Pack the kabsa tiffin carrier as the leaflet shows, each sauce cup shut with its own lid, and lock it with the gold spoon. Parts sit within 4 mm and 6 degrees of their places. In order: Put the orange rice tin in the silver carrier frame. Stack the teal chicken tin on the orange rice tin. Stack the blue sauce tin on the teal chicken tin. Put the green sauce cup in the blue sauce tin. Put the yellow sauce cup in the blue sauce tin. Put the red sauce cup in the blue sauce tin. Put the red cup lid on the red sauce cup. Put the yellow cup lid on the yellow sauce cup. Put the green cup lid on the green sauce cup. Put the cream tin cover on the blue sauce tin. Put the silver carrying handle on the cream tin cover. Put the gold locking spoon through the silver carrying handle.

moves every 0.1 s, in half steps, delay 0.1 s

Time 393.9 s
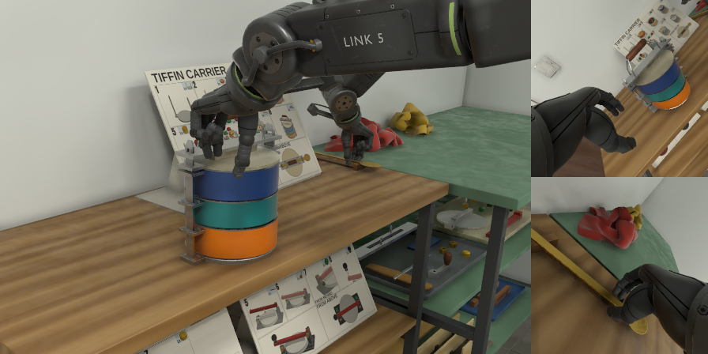C517 R558597612502600501563498577020t513523605i520555605m506555605r492534556l482533550e592499574 L490549430488598515559519422046t513490605i520431605m506431605r492466556l482467550e565495359

hold
hold
Rt500506500i500496501m500494500
hold
Ri500495500m500494500
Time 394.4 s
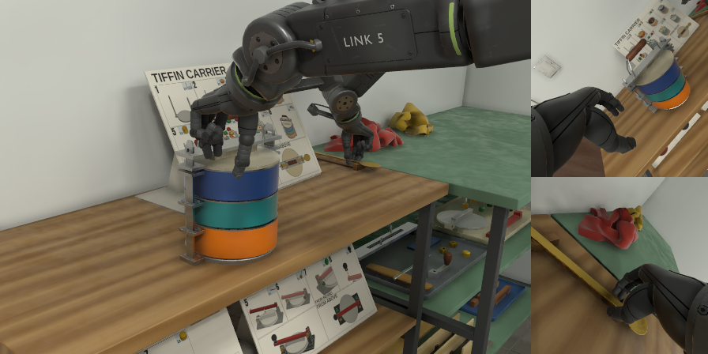C517 R558596612503600501562498578018t513524605i520555605m506554606r492534556l482533550e592499574 L490549430488598515559519422046t513490605i520431605m506431605r492466556l482467550e565495359

Rt500505500i500493500m500494500
Rt499500500i500493500m500499500
hold
Rt500508498i499498499m499496498l500500499
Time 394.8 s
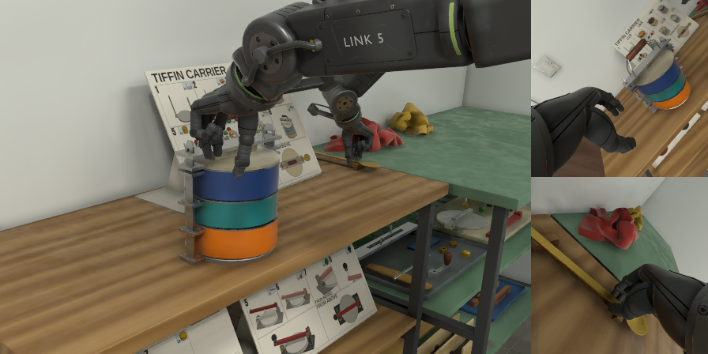C517 R558596612503600501562498578009t513527605i520549606m506549606r492534556l482533550e592499574 L490549430488598515559519422046t513490605i520431605m506431605r492466556l482467550e565495359

Rt501515495i499497497m499493497r500500498l500500498
Rt502518494i499495497m499492497l501500498
Ri499494497r500500497l501500498
Rt502515495m500492496l501500498
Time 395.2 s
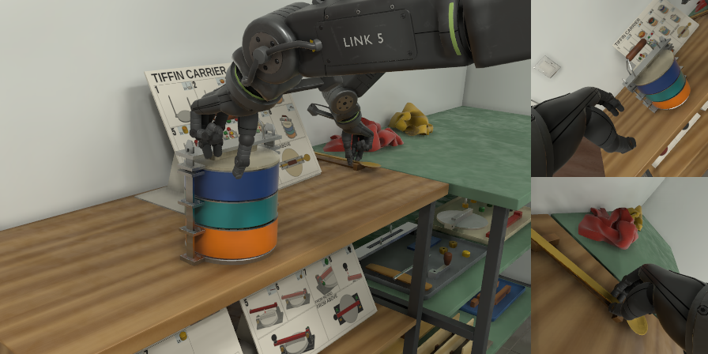C517 R558597612503600501562498578007t513529605i520549605m505548606r492534554l482533549e592499574 L490549430488598515559519422046t513490605i520431605m506431605r492466556l482467550e565495359

Rt502514495r500500498
Rr500500498l500500498
R502496498
R502494498r500500498l500500498
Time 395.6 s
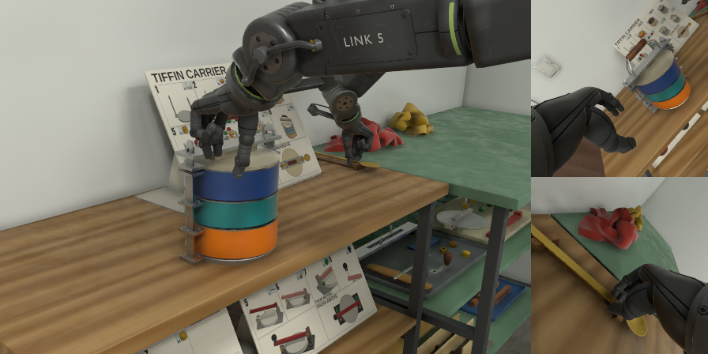C517 R558597612503600501562498578007t513529605i520548605m506548605r492534551l482533546e592499574 L490549430488598515559519422046t513490605i520431605m506431605r492466556l482467550e565495359

R502492498
R502490498r500500498l500501498
R502488500
R502486500
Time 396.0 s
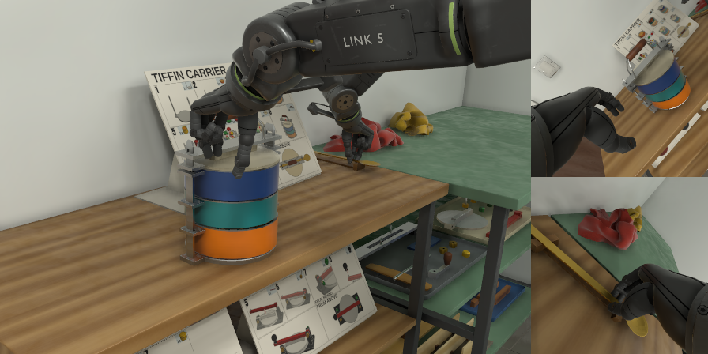C517 R558596612503600501562498578007t513529605i520548605m506548605r492534549l482534544e592498575 L490549430488598515559519422046t513490605i520431605m506431605r492466556l482467550e565495359

Rt501515495r500501499l500501499
R502492498
R502494498
hold
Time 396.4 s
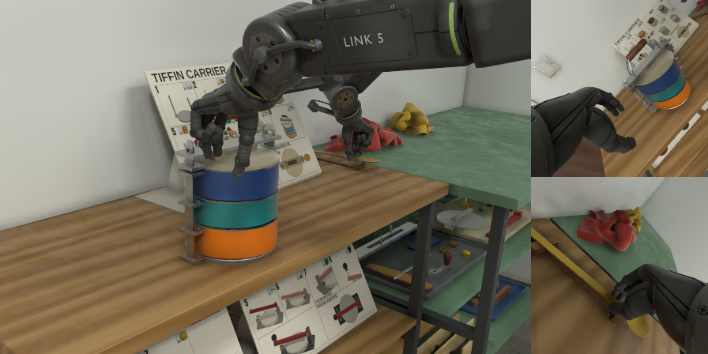C517 R558594612503600501562498578007t513529605i520549605m506548605r492535548l482535543e593497576 L490549430488598515559519422046t513490605i520431605m506431605r492466556l482467550e565495359

Rm499493497r500501499
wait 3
R504496499502500502500
R505496497503500505500
R503494496507500507500
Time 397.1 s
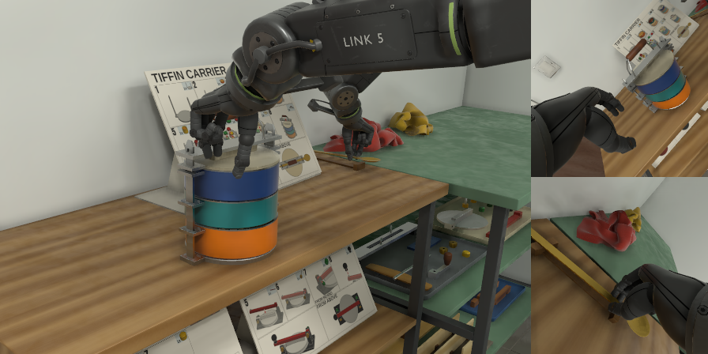C517 R558594612502600501562498578007t513529605i520549605m506548605r492535547l482535543e593497576 L490549430488598515559519422046t513490605i520431605m506431605r492466556l482467550e565495359

R502494498507500509500
R502494498507500509500
R505496497507500509500
R505496497507500509500
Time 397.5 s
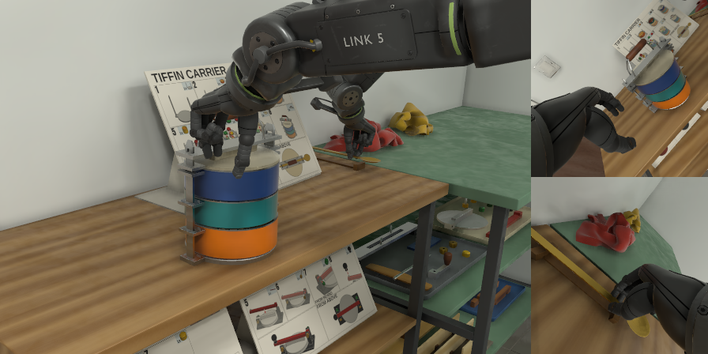C517 R558593612497600505562498578007t513529605i520549605m506548605r492535547l482535543e594495578 L490549430488598515559519422046t513490605i520431605m506431605r492466556l482467550e565495359

R506496499505500507500
R506494501503500505500
hold
R502496498502500502500
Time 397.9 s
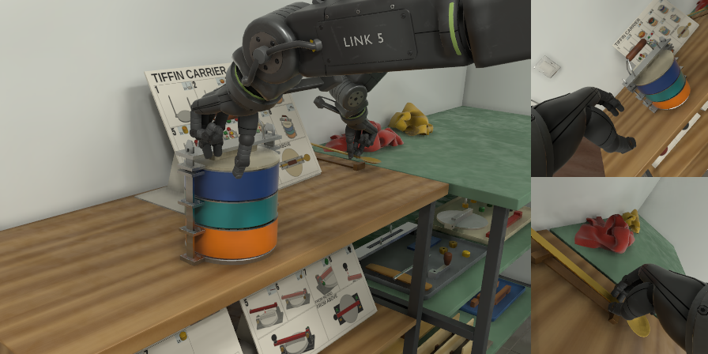C517 R559593612494599508562498578007t513529605i520549605m506548605r492535547l482535543e596494579 L490549430488598515559519422046t513490605i520431605m506431605r492466556l482467550e565495359

hold
hold
R502498500
hold
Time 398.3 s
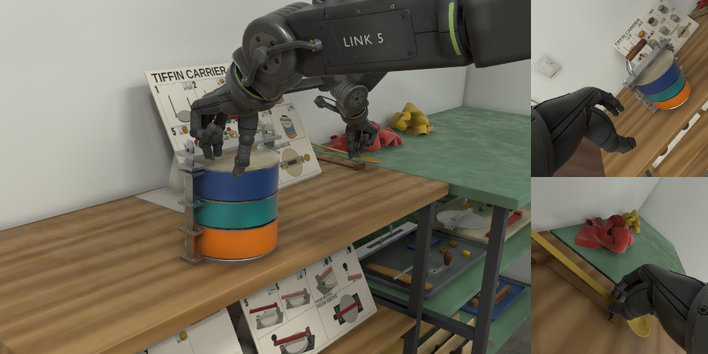C517 R559593612493599508562498578007t513529605i520549605m506548605r492535547l482535543e596494580 L490549430488598515559519422046t513490605i520431605m506431605r492466556l482467550e565495359

hold
hold
hold
hold
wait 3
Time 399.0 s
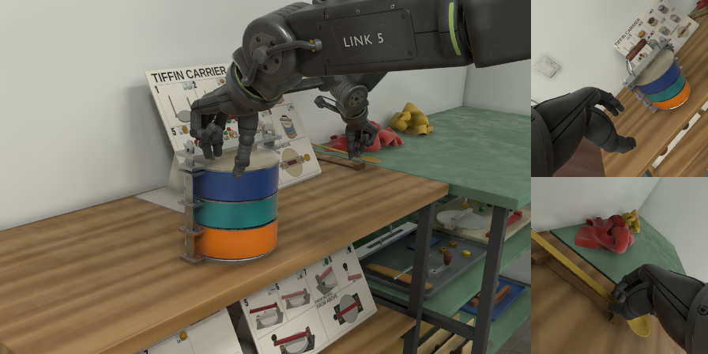C517 R559593612493599508562498578007t513529605i520549605m506548605r492535547l482535543e596494580 L490549430488598515559519422046t513490605i520431605m506431605r492466556l482467550e565495359

hold
Rt500515495r499501499
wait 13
R504494499
R504488499
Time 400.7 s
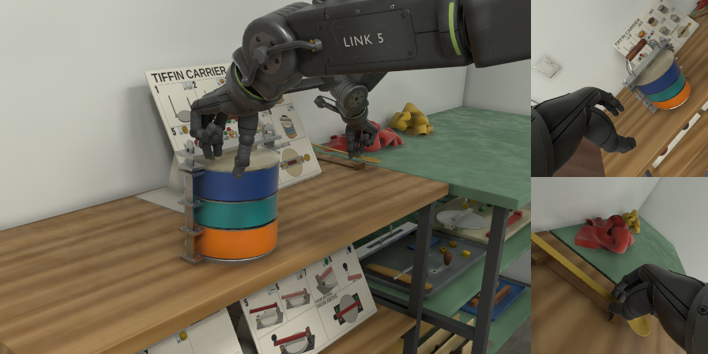C517 R559593612493599508562498578007t513529605i520549605m506548605r491536547l482535543e596494580 L490549430488598515559519422046t513490605i520431605m506431605r492466556l482467550e565495359

R508478497
R511468495
R515460494
R519456497500496500500e521462525
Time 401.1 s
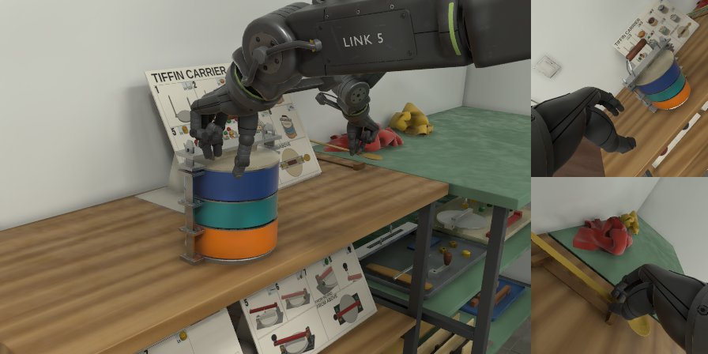C517 R559590612493599509562498578007t513529605i520549605m506548605r491536547l482535543e598491582 L490549430488598515559519422046t513490605i520431605m506431605r492466556l482467550e565495359

R526452500500488500500
R536454501500480500500
R542458502498476500500
R546464502498474500500
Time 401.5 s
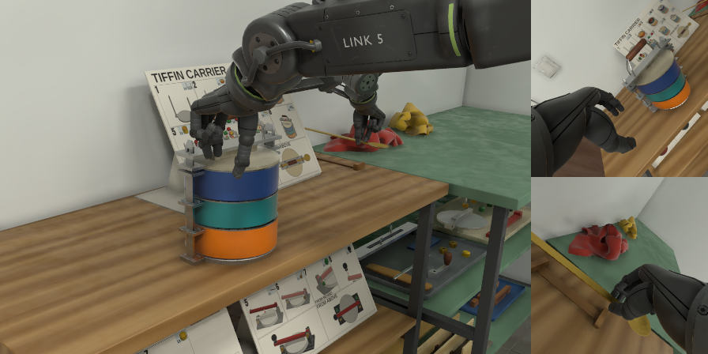C517 R563583611492599508558498581007t513529605i520549605m506548605r491536547l482535543e604484587 L490549430488598515559519422046t513490605i520431605m506431605r492466556l482467550e565495359

R542468504500472500500
R540470502500472500500
R535472499500472500500
R533472495500472500500
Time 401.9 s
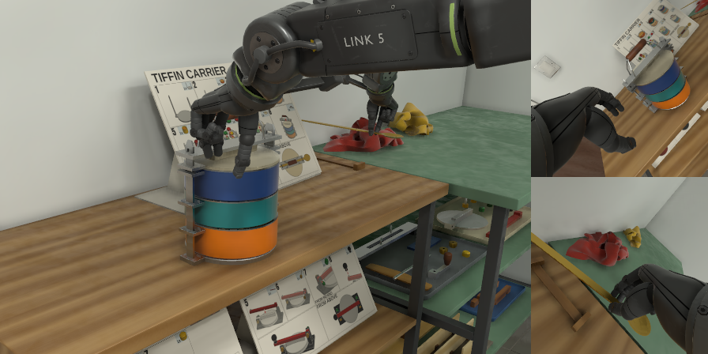C517 R570577612491599507544498590007t513529605i520549605m506548605r491536547l482535543e615479591 L490549430488598515559519422046t513490605i520431605m506431605r492466556l482467550e565495359

R529474492500472500500
R527474492500472500500
R524476489500472500500
R522476487500472500500
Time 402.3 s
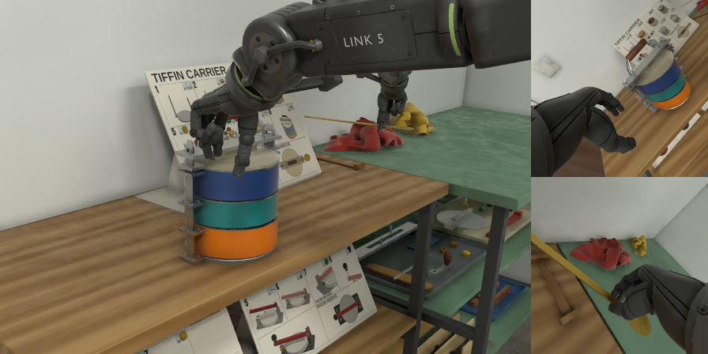C517 R575573611491599505529498596007t513529605i520549605m506548605r491536547l482535543e624476593 L490549430488598515559519422046t513490605i520431605m506431605r492466556l482467550e565495359

R518474484500470500500
R516474484500470500500
R514474484500472500500
R510476483500472500500
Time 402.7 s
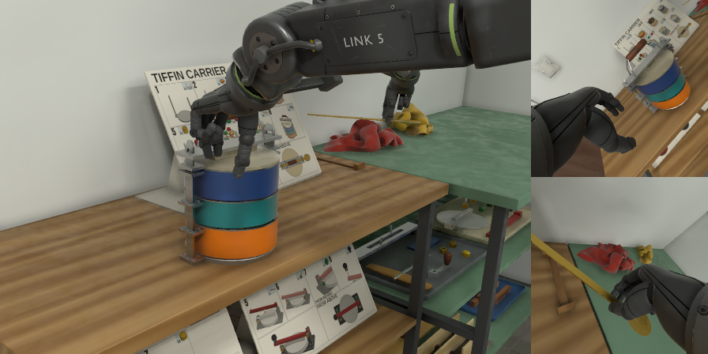C517 R578569609490599504512498599007t513529605i520549605m506548605r491536547l482535543e633474594 L490549430488598515559519422046t513490605i520431605m506431605r492466556l482467550e565495359

R507476481500472502500
R503478478500472502500
R502478474500472500500
R498478469500472500500
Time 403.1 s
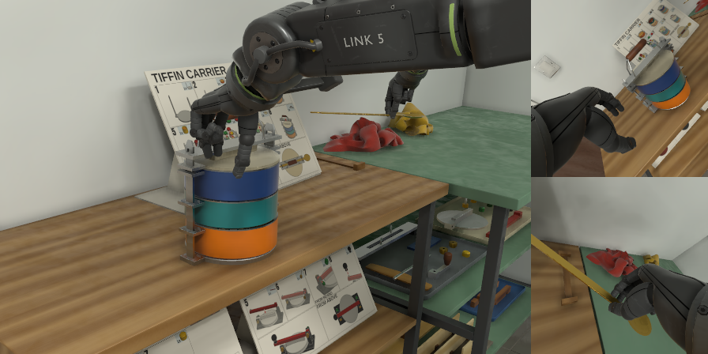C517 R579565606490599502498498600007t513529605i520549605m506548605r491536547l482535543e641472594 L490549430488598515559519422046t513490605i520431605m506431605r492466556l482467550e565495360

R495478467500472500500
R491480464500472500500
R487482464498470500500
R485482460498470500500
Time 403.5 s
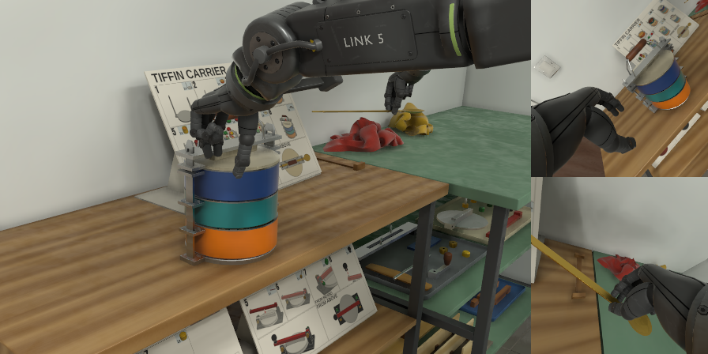C517 R578561601490599500479497598007t513529605i520549605m506548605r491536547l482535543e645471593 L490549430488598515559519422046t513490605i520431605m506431605r492466556l482467550e565495360

R482482457500470502500
R480480455500472502500t502515495i499494498m499492496
R476482452500472500500
R474482452500472500500
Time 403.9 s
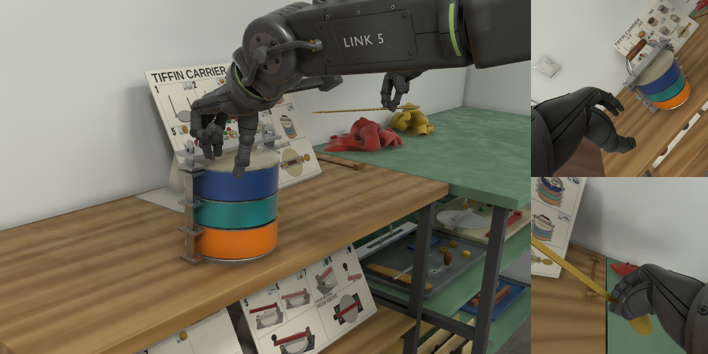C517 R575559594490599498463498593007t513529605i520549605m506548605r491536547l482535543e646471593 L490549430488598515559519422046t513490605i520431605m506431605r492466556l482467550e565495360

R470486451500472500500
R469488451500472500500
R469490449500474500500
R469488445500476500500
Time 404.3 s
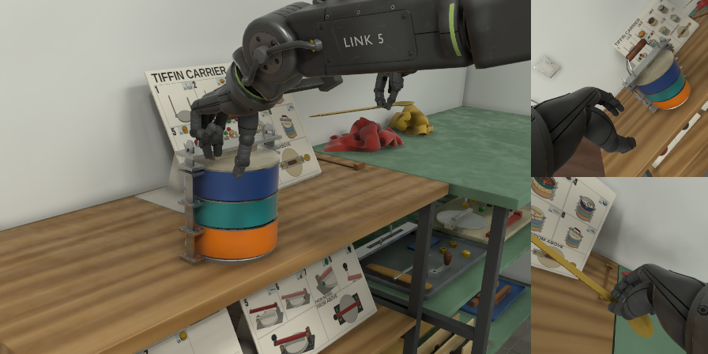C517 R570556586490599497448498586007t514529605i520549605m505548605r491536547l482535543e644471593 L490549430488598515559519422046t513490605i520431605m506431605r492466556l482467550e565495360

R468488443500480500500
R464490440500484500500
R462492438500486500500
R462496438500488500500
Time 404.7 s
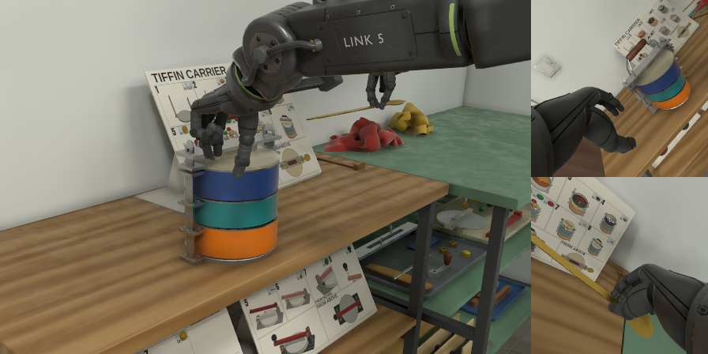C517 R564555577491600496438498578007t514529605i520549605m505548605r491536547l482535543e638472594 L490549430488598515559519422046t513490605i520431605m506431605r492466556l482467550e565495360

R461498436500488500500
R457498435500488500500e424508495
R455498435500486500500
R452498437500486500500
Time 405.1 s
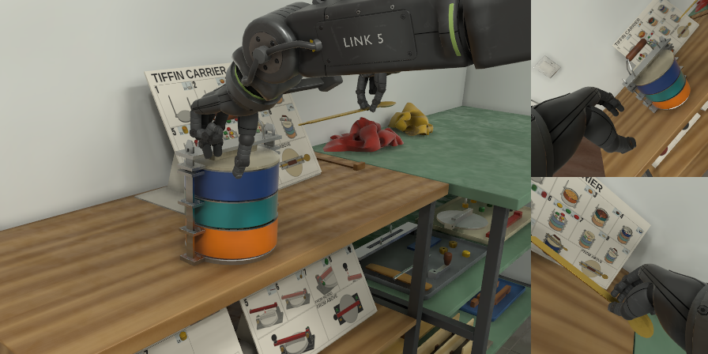C517 R557554566492600496433498574007t514529605i520549605m505547605r491536547l482535543e627474594 L490549430488598515559519422046t513490605i520431605m506431605r492466556l482467550e565495360

R454498437500488498500
R452498437500488500500
R456498439500488500500
R460498442500488500500
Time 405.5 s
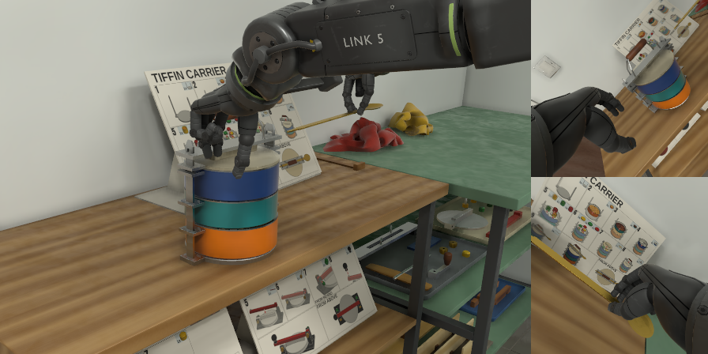C517 R549554556493600495427498568007t514529605i520549605m505547605r491536547l482535543e614476592 L490549430488598515559519422046t513490605i520431605m506431605r492466556l482467550e565495359

R469498451t500515495m499493497e440502479
R476498458500492500500
R484496471e460492484
R488496482500496500500
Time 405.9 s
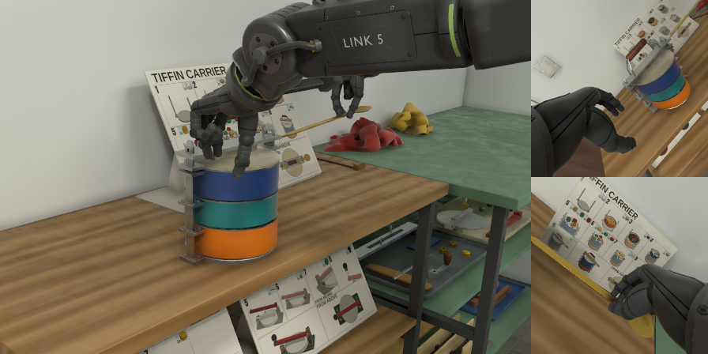C517 R542555547494600495423498564007t513529605i520549605m505548605r491536547l482535543e604477588 L490549430488598515559519422046t513490605i520431605m506431605r492466556l482467550e565496359

hold
R499498496
hold
hold
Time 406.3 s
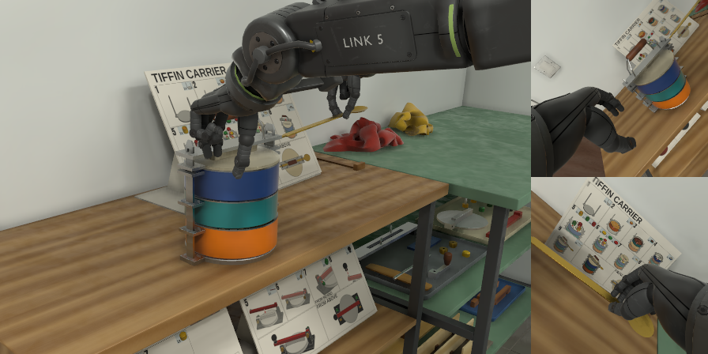C517 R540554545494600495422498563007t513529605i520549605m505548605r491536547l482535543e601476587 L490549430488598515559519422046t513490605i520431605m506431605r492466556l482467550e565496359

hold
R502500498498500502500
R502500498495498503500
R503500496493498507500
